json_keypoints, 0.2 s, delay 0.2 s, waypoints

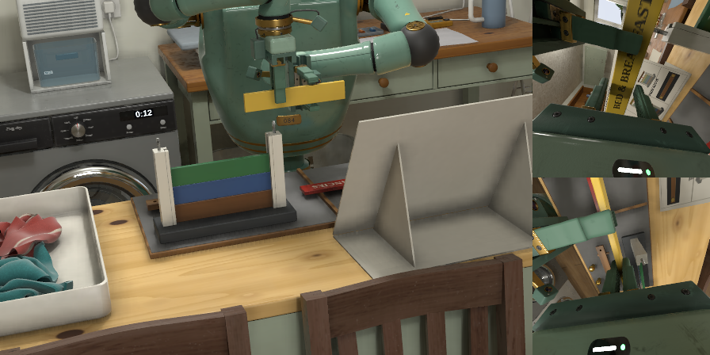R 557 -55 1101, 0 0 -100, 99 17 0, 7. L 541 11 1096, 99 17 0, 0 -1 -100, 46. Camera 2184 -195 1550, -93 6 -35, 9 99 -7
{"right": {"points": [557.2, -54.8, 1220.7, 543.8, -57.4, 1100.7, 570.2, -52.8, 1100.7]}, "left": {"points": [423.2, -9.7, 1096.2, 541.3, 10.7, 1062.8, 541.5, 11.1, 1128.6]}}

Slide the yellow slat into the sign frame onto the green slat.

{"right": {"points": [570.2, -55.7, 1221.0, 559.9, -57.0, 1101.0, 579.5, -53.3, 1101.0]}, "left": {"points": [418.5, -10.9, 1097.3, 536.4, 9.5, 1063.1, 537.1, 9.9, 1128.9]}}
